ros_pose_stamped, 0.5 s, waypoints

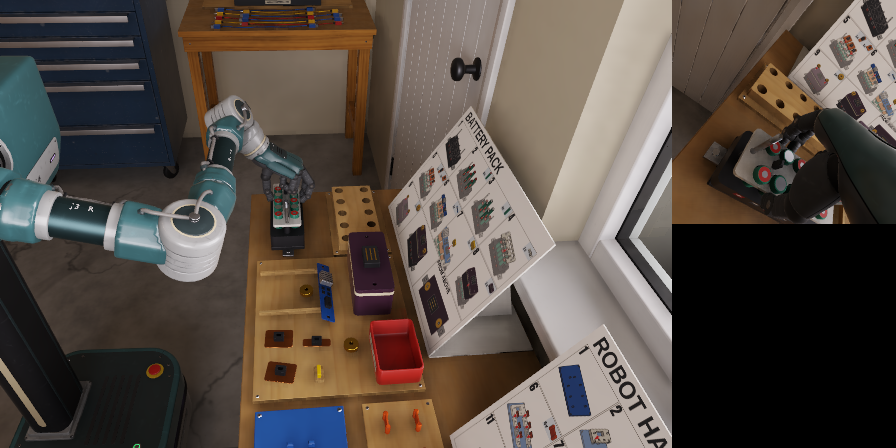R 522 156 61, 0 -5 -100, 100 3 0, 55, tips 15 11 124, 24 81 126, 6 81 126, -10 43 56, -22 42 51. Camera 563 -749 758, 6 75 -65, 100 -6 2
pose: {position: {x: 0.5225, y: 0.1559, z: 0.0613}, orientation: {x: 0.697, y: 0.717, z: -0.018, w: 0.016}}
gripper: {position: 0.0547}
thumb: {thumb_x: 0.0149, thumb_y: 0.0113, thumb_z: 0.1244}
index: {index_x: 0.0238, index_y: 0.0807, index_z: 0.1255}
middle: {middle_x: 0.0062, middle_y: 0.0812, middle_z: 0.1257}
ring: {ring_x: -0.0099, ring_y: 0.0430, ring_z: 0.0561}
little: {little_x: -0.0218, little_y: 0.0420, little_z: 0.0509}

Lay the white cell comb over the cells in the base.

pose: {position: {x: 0.5224, y: 0.1558, z: 0.0580}, orientation: {x: 0.697, y: 0.717, z: -0.018, w: 0.016}}
gripper: {position: 0.0531}
index: {index_x: 0.0238, index_y: 0.0812, index_z: 0.1260}
middle: {middle_x: 0.0062, middle_y: 0.0817, middle_z: 0.1261}
ring: {ring_x: -0.0100, ring_y: 0.0433, ring_z: 0.0560}
little: {little_x: -0.0211, little_y: 0.0412, little_z: 0.0515}
